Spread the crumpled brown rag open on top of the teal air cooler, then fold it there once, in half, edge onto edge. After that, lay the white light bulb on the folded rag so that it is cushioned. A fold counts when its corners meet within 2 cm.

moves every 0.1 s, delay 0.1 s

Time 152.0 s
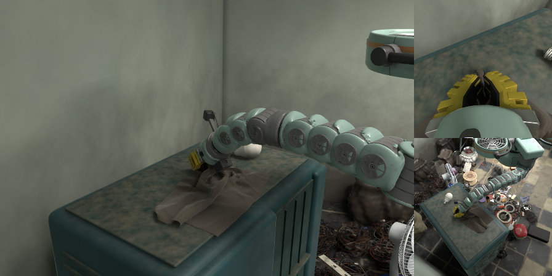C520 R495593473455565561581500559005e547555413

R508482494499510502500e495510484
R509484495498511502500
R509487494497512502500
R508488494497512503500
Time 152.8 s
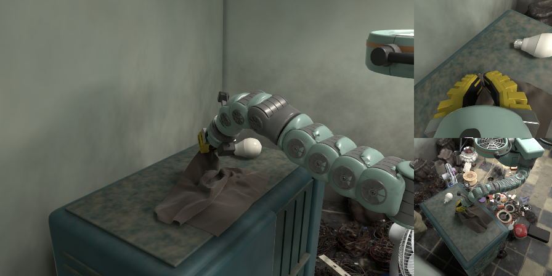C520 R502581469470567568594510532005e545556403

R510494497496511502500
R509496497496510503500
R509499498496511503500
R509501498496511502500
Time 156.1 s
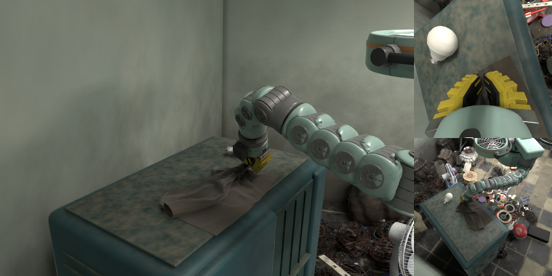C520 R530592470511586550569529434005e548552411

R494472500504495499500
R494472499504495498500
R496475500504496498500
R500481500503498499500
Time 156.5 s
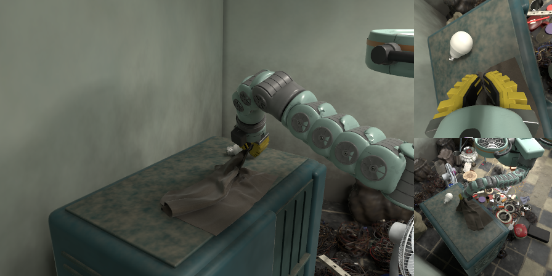C520 R527581470509583555573532440005e547547409

R508493498501500500500
R513505497499502501500
R516514496497504501500
R516517496497504501500
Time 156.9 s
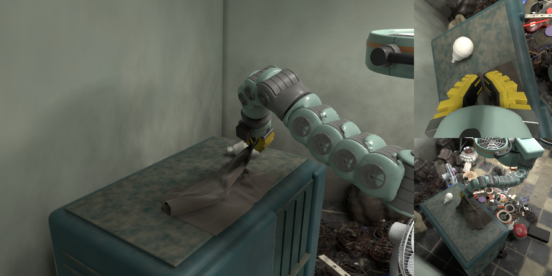C520 R531580469509583555573532439005e548548408

R514518497497503501500
R512517498498503501500e507511498
R511517499498502500500
R509517498498501500500e505506497
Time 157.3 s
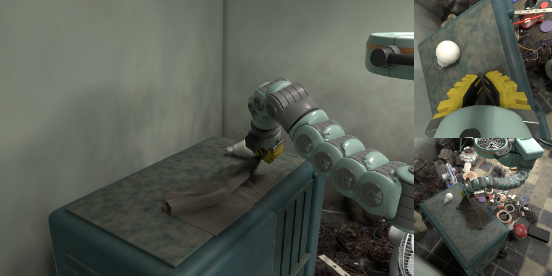C520 R538589467511586550569530434005e551557407

R508515500e506505497
R506516499499501500500e505508498
R505511499e503507499
hold
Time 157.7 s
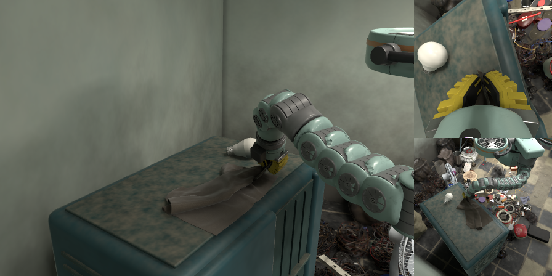C520 R541595467511587549568529433005e553559406

hold
hold
R500501500500500500500
hold
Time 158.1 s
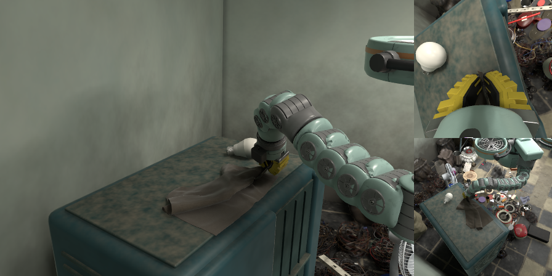C520 R541595467511587549568529433005e553559406

R500500500500500500526
hold
hold
hold
hold
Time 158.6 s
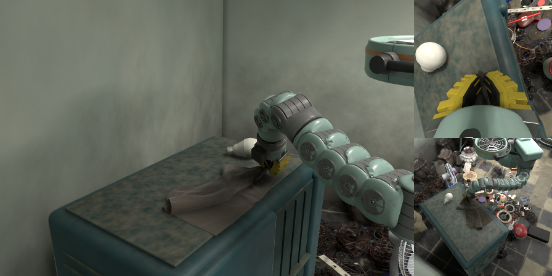C520 R541595467511587549568529433017e553559406

hold
hold
hold
R503500499
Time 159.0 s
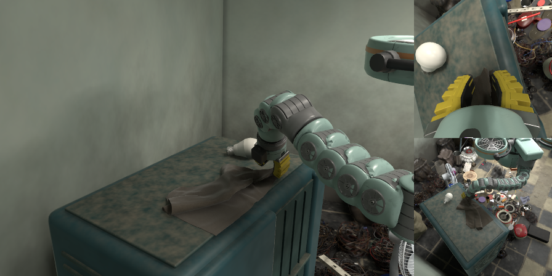C520 R541595467511587549568529433032e553559406

R508499497
R511496496501500500500
R510491497502502501500
R506483497503503501500
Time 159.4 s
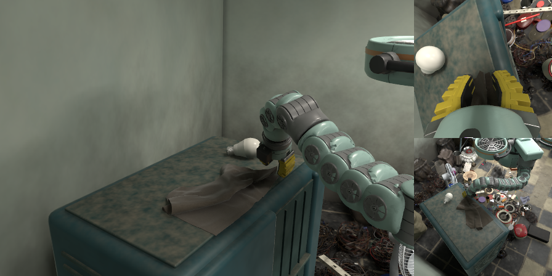C520 R544593466511586550568530433032e555560404

R502477496504504502500
R498474495504505504503
R492473494504507506500
R486472494504508508508e490482493
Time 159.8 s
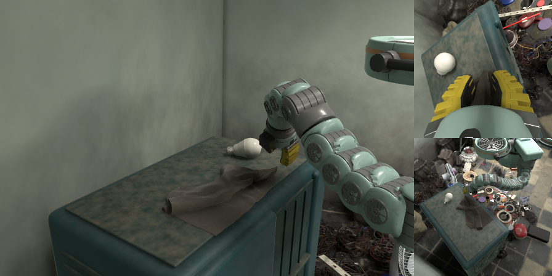C520 R545583464510584554562537431032e555558402

R482472492504508510500e489477489
R482475492504507509511e490480489
R485481494503506507500e492487493
R490489496502504505500e493494495
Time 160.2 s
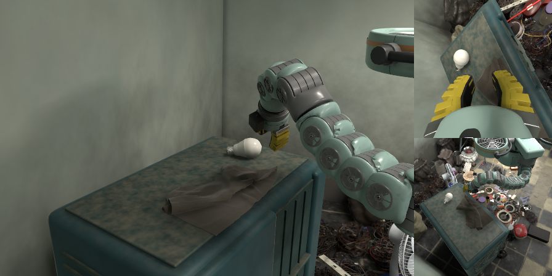C520 R537572461506581558548549427037e551549399

Re496497497
hold
hold
R500499500
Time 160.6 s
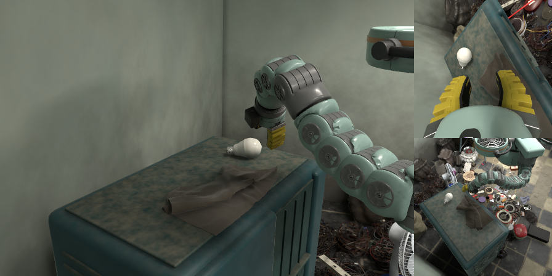C520 R536570460505581559544551426045e550548398

hold
hold
hold
R498500498499505505500
R495500496498511512500
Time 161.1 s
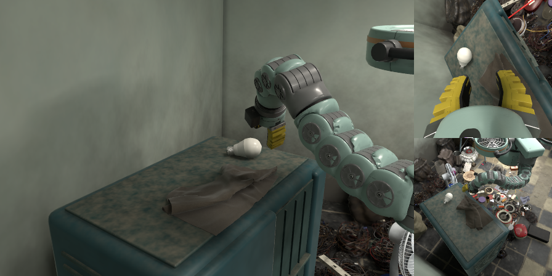C520 R536570460504581559545551426045e550548398

R493500495498518518500
R491500493497523522500
R490501492497525525500
R490501492497526526500
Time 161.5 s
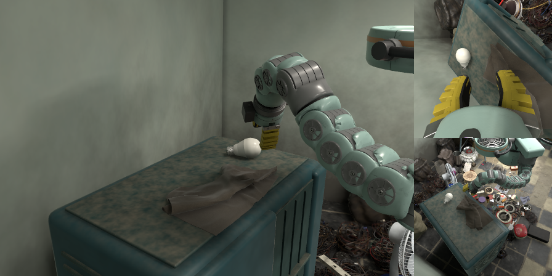C520 R532570457497583555505555417045e551546396

R490500492497526526500
R489500492497526526500e503506496
R489500492495527526500e503505497
R489500493494527525500e502502497
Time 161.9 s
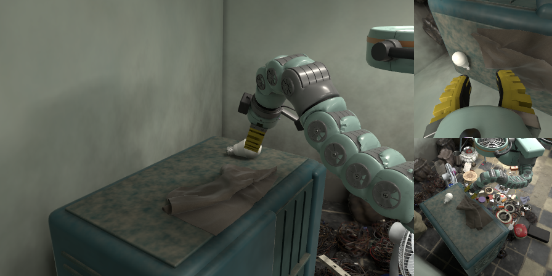C520 R528570454488583554459545421045e552547395

R487499493492526525500e500499498
R485499493490526524500e498496499
R484499493487526523500
R484499493485525523500
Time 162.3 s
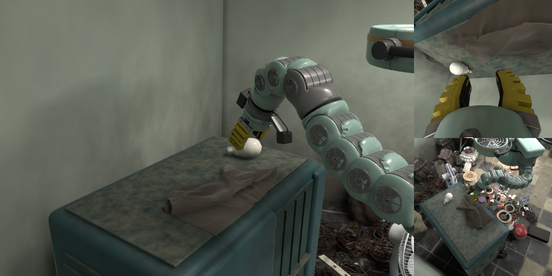C520 R523570451478583551419514443045e552547394

R484500493484525523500
R484499493485525523500
R484499493485525523500
R484500493484526523500
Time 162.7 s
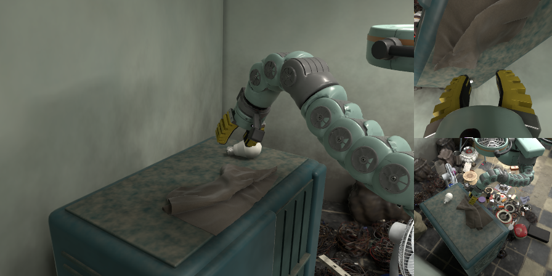C520 R514569448466584542406470484045e552540393

R484500494483526521500
R484501494482525519500
R484502496481525518500
R485503497479526518500
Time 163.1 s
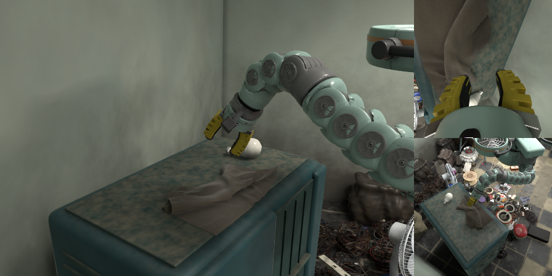C520 R507570445455582535422445529045e552538394

R485504497478525517500
R485505497477525516500
R485505496477525516500
R485504496477525516500
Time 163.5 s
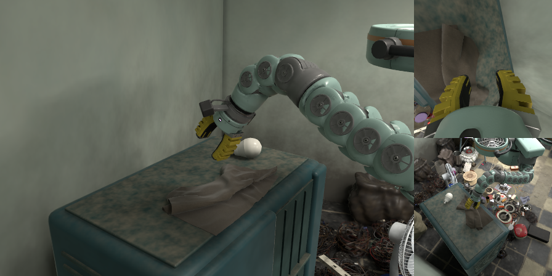C520 R500571444447581526456447572045e551539397

R484507497477524516500
R483511498476524515500
R482517499475522514500
R480520500476520513503
